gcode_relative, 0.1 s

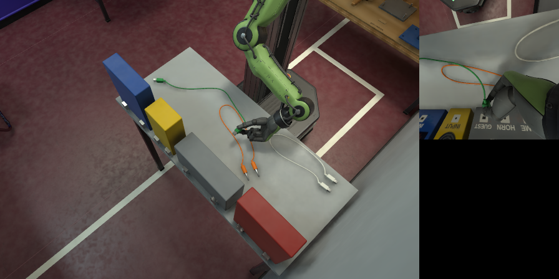R 198 -559 77, -66 -75 -10, 19 -3 -98, 3, tips 15 33 124, 16 57 125, 6 45 63, -10 43 56. Camera 510 -955 1029, -34 27 -90, 68 74 -3

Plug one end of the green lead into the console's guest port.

G91 G1 X-10.6 Y-6.9 Z-5.5 A0.7 B3.1 C-1.0 S0.0
